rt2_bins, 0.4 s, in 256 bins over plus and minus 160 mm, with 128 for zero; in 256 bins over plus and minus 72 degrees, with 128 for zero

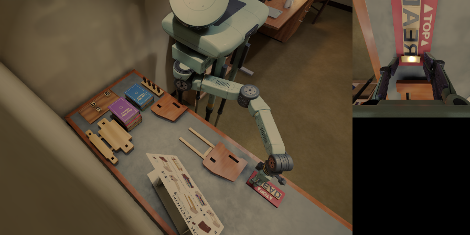R 364 621 47, 0 0 -100, 100 0 0, 60. Base. Camera 805 473 1004, -38 -37 -85, -67 74 -2

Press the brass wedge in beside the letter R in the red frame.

0 128 128 181 128 128 128 128 128 128 128
